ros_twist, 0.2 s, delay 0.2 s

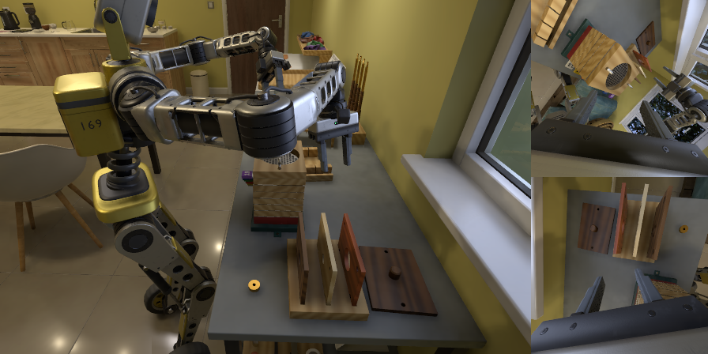R 442 -378 281, 5 -25 -97, -98 15 -9, 54. L 460 -27 357, -23 -69 -68, 13 -72 68, 75. Base. Camera -11 -851 653, 39 74 -55, 88 -47 0

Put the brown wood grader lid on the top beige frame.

right_twist: {linear: {x: 0.093, y: -0.213, z: -0.068}, angular: {x: -0.18, y: 0.06, z: 0.26}}
right_gripper: {position: 0.054}
left_twist: {linear: {x: 0.000, y: 0.000, z: 0.000}, angular: {x: 0.00, y: 0.00, z: 0.00}}
left_gripper: {position: 0.075}
cmd_vel: {linear: {x: 0.000, y: 0.000}, angular: {z: 0.00}}
